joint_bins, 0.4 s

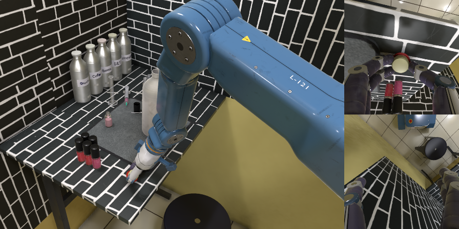R joints 160 0 85 0 -74 -90, 549 -225 443, 0 0 -100, 0 100 0, 126, tips 0 -75 146, 12 74 147, -12 74 147. L joints 116 31 97 -112 -24 41, 542 468 32, 24 35 -90, -80 59 1, 23, tips 0 20 145, 12 -21 147, -12 -20 146. Torso joints 785. Camera -39 563 703, 75 -26 -61, -28 -96 7

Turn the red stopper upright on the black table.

128 128 128 128 128 128 255 128 128 128 128 128 128 128 128 128 121 120 141 64 96 202 17 128 128 128 128 128 128 128 128 128 128
